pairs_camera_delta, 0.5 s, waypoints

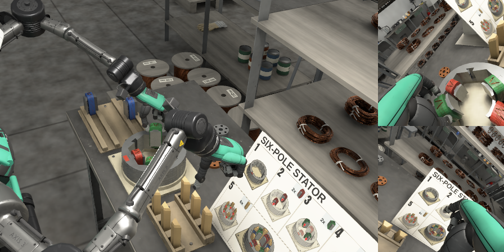R 70 113 939, -5 79 62, 88 -26 40, 72, tips 15 -12 123, 15 106 124, 6 44 75, -10 40 66, -21 39 59. L -103 8 1303, -4 83 56, -100 -4 -1, 21, tips 16 -22 124, 15 -70 125, 6 -45 62, -11 -43 56, -22 -41 51. Camera 1742, 4 -78 -62

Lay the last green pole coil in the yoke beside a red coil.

R: position x=+0 y=+0 z=+0 grip=-1 thumb thumb_x=+0 thumb_y=+0 thumb_z=+0 index index_x=+0 index_y=+0 index_z=+0 middle middle_x=+0 middle_y=-1 middle_z=+0 ring ring_x=+0 ring_y=+0 ring_z=+0 little little_x=+1 little_y=+0 little_z=+0 | L: position x=+0 y=+28 z=+23 rotation rx=-0.1 ry=+0.0 rz=-0.1 grip=-15 thumb thumb_x=+3 thumb_y=-25 thumb_z=-7 index index_x=+3 index_y=+24 index_z=-7 middle middle_x=+0 middle_y=+0 middle_z=+0 ring ring_x=+0 ring_y=+0 ring_z=+0 little little_x=+1 little_y=+1 little_z=+1
